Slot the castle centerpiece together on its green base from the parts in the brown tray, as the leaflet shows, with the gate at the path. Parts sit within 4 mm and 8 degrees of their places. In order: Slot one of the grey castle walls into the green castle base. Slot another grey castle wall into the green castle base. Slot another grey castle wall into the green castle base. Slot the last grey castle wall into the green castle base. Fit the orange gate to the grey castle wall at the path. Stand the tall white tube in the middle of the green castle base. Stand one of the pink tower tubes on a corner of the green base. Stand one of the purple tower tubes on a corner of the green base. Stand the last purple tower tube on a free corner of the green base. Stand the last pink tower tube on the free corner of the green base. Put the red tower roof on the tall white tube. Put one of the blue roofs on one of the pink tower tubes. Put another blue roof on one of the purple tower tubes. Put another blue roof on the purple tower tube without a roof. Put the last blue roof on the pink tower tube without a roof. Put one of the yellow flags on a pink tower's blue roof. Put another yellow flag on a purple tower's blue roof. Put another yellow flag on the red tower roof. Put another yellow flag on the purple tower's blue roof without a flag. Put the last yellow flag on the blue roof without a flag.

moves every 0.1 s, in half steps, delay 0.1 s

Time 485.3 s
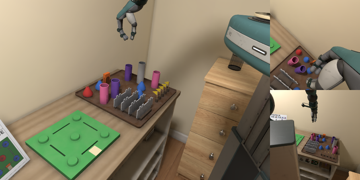C530 R499547441522597494419522555018t516531623i521562624m504566624e551418398

hold
R500500500500500500500
Ri500502500
hold
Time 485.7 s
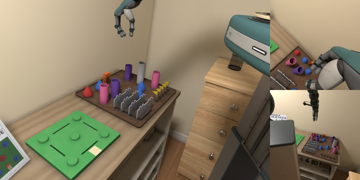C530 R498546443523597494419523554027t515526624i521568626m504568625e551418398

R500506500
R500514500e500514500
R500524500e501526498
R500534500e503538499
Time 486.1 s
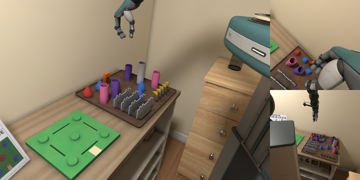C530 R498548443523597494419523554028t515525624i521568625m504568625e551419399

R500544500e500544500
R500554500e496550503
R500556500e494550506
R500546500e496544503
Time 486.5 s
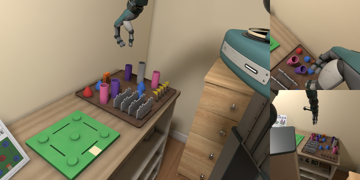C530 R498558443523597494419523554028t515525624i521568625m504568625e551428399

R500540500e500540500
R500540500e500542500
R500540500e500542500
R500538500e501540498
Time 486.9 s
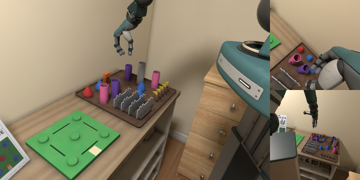C530 R498567443523597494419523554028t515525624i521568625m504568625e550437399

R500540500e500542500
R500542500e500542500
R500542500e500542500
R500540500e500542500
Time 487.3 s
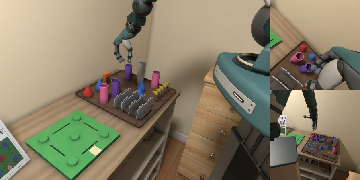C530 R497576443523597494419523554028t515525624i521568625m504568625e550446399

R500542500e500542500
R500542500e500544500
R500544500e500544500
R500542500e501542498
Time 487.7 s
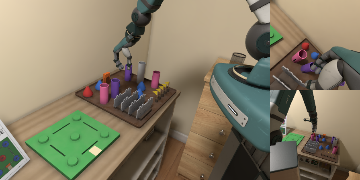C530 R497586443523597494419523554028t515525624i521568625m504568625e550457399

R500542500e500542500
R500540500e500542500
R500542500e500542500
R500544500e500544500
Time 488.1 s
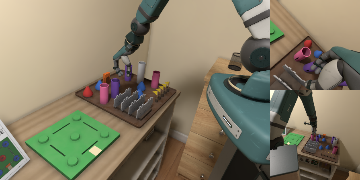C530 R497594443523597494419523554028t515525624i521568625m504568625e550466399

R501540498e503542499
R500532500e505538496
R500522500e505528496
Re504514497
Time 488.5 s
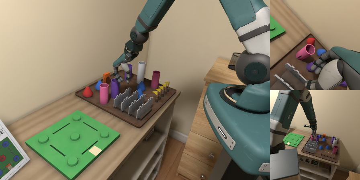C530 R497601443523597494419523554028t515525624i521568625m504568625e551474398

hold
hold
R500520504
R497536510
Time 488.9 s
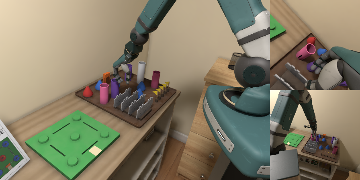C530 R497603444523597494419523554028t515525624i521568625m504568625e551475399

R498548512501498498500
R496548512
R499554506
R498556504
